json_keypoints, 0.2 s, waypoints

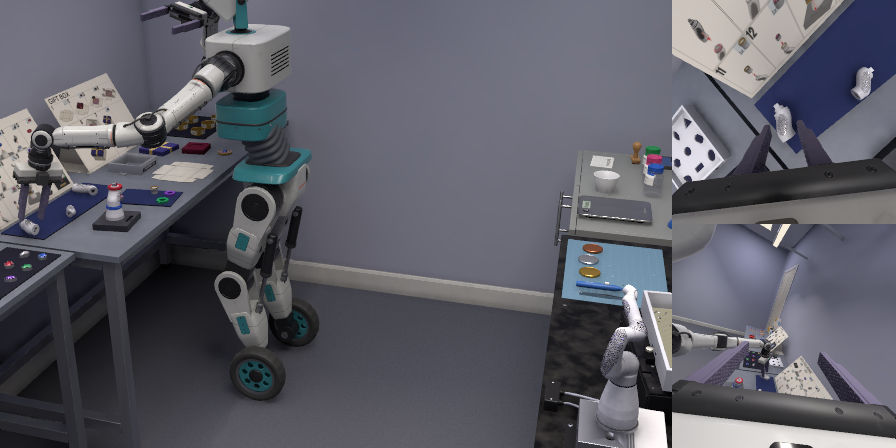R 321 87 543, 28 96 -7, 94 -26 21, 128. L 493 649 61, 28 5 -96, -55 -81 -20, 48. Base. Camera -1066 2657 1041, 27 -88 -39, -96 -29 0
{"right": {"points": [287.3, -27.6, 551.5, 251.6, 106.7, 527.3, 390.9, 67.8, 559.0]}, "left": {"points": [459.8, 643.4, 176.5, 475.0, 622.0, 54.6, 512.0, 677.0, 68.3]}, "base": [0.0, 0.0, 0.000]}

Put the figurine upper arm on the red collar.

{"right": {"points": [287.3, -27.6, 551.7, 251.6, 106.6, 527.5, 390.8, 67.8, 559.1]}, "left": {"points": [464.5, 643.6, 158.9, 480.8, 622.9, 37.0, 517.2, 678.1, 51.3]}, "base": [-0.1, 0.0, 0.000]}
